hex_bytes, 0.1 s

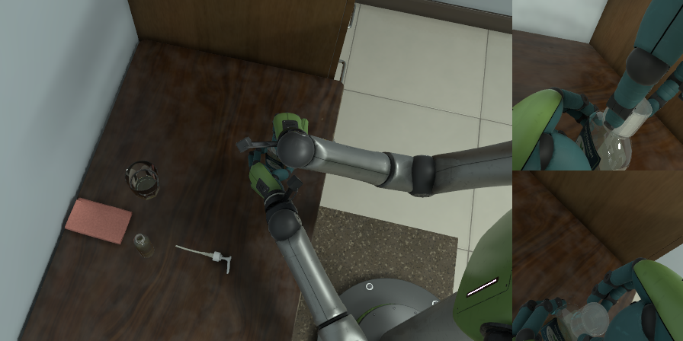R 79 1177 584, -3 100 2, 2 -2 100, 30, tips 16 22 125, 23 67 126, 5 66 125, -10 43 56, -22 42 51. L 79 1248 584, 41 47 78, 88 1 -47, 60, tips 16 -8 124, 24 -82 125, 6 -84 125, -10 -43 56, -22 -42 51. Camera 1338, 2 92 40, 100 -2 0

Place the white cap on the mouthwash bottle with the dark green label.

7FF8088087E97FF6D2AAD7FF7EB8037FE8198047FE819804800800800800800800800800800800800800882800800800800800800800800800800800800800800800
